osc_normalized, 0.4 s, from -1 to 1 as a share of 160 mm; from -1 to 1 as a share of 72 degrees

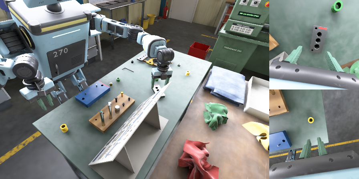R 374 -301 151, 0 0 -100, 6 -100 0, 22. L 655 243 87, 0 0 -100, 64 77 0, 78. Base. Camera 944 -408 660, -44 60 -67, 78 62 4

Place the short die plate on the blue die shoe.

[0.000, 0.000, 0.000, 0.000, 0.000, 0.000, 0.61, -0.058, 0.117, -0.144, 0.002, -0.001, 0.041, -0.42, 0.000, 0.000, 0.000]
